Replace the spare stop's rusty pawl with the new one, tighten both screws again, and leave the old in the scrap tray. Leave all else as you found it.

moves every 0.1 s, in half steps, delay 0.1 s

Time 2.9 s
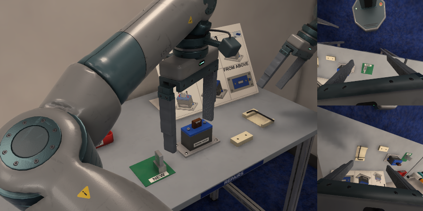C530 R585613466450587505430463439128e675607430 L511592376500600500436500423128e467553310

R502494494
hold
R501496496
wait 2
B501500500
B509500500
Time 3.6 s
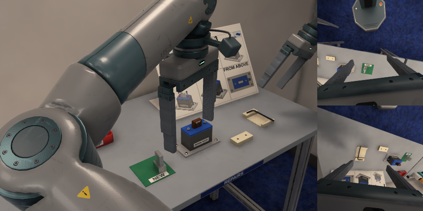C530 R585612465450587505430463439128e675607430 L511592376500600500436500423128e467553310

B522500500
B535500500
B544500500
B548500500
B545500500
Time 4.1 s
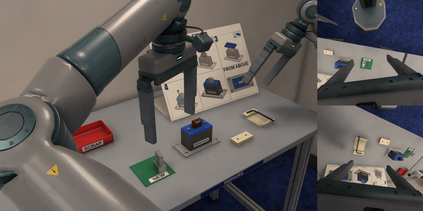C530 R572613477451587505430463439128e662607442 L497592388500600500436500423128e454553321

B535500500
B522500500
hold
hold
hold
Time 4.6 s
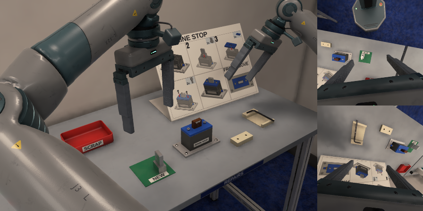C530 R564612483450587505430463439128e654607448 L490592394500600500436500423128e446553328

hold
hold
hold
hold
hold
